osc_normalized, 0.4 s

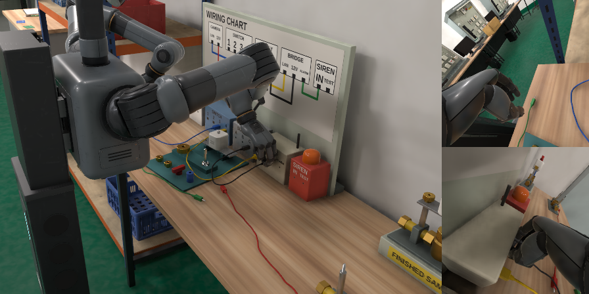R 546 -50 64, 17 0 -99, 3 -100 0, 7, tips 16 34 123, 24 57 124, 6 57 124, -14 43 56. L 264 296 174, 0 0 -100, 78 -63 0, 23, tips 17 -27 124, 25 -67 125, 6 -66 124, -13 -41 67. Base. Camera -229 -1070 747, 46 77 -45, 86 -50 2

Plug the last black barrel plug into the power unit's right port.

[0.003, -0.004, 0.019, 0.000, 0.000, 0.000, 0.77, -0.041, -0.205, 0.079, 0.007, 0.117, 0.045, 0.000, 0.106, 0.046, 0.000, 0.000, 0.000, 0.003, -0.004, -0.004, 0.000, 0.000, 0.000, 0.52, 0.000, 0.000, 0.000, 0.000, 0.000, 0.000, 0.000, 0.000, 0.000, 0.000, 0.000, 0.000, -0.001, 0.000, -0.001]
